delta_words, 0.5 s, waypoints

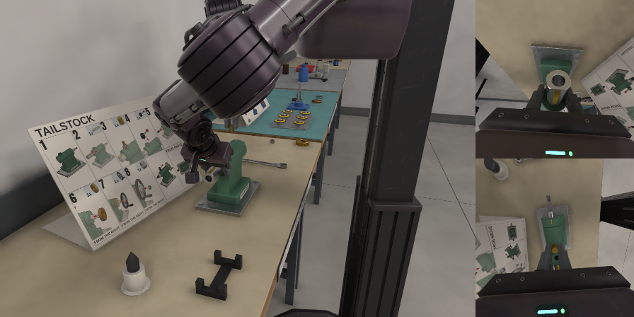R -18 278 919, 1 100 0, 93 -1 -37, 12. L -52 373 819, 21 76 61, -94 -1 33, 41. Base. Camera 494, 0 38 92, 100 0 0

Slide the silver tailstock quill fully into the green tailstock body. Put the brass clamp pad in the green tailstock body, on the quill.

R right 0 close 12 L left 4 near 12 tipaway 0 open 5 B500500500
